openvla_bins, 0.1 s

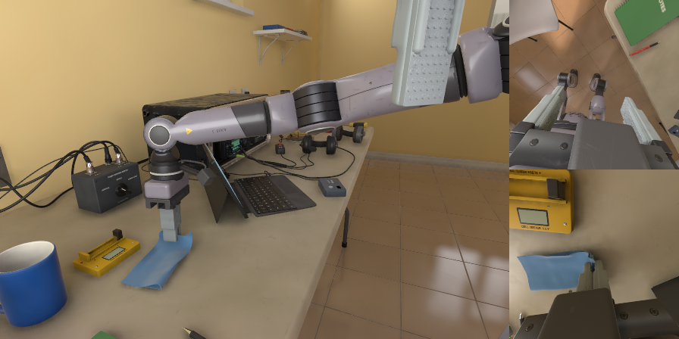R -170 132 606, 0 97 26, 17 -25 95, 5. L 106 -31 110, 2 95 33, -34 -30 89, 94. Camera 1095, -2 -95 -33

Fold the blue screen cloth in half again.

128 127 127 128 128 128 1 128 128 128 128 128 128 255
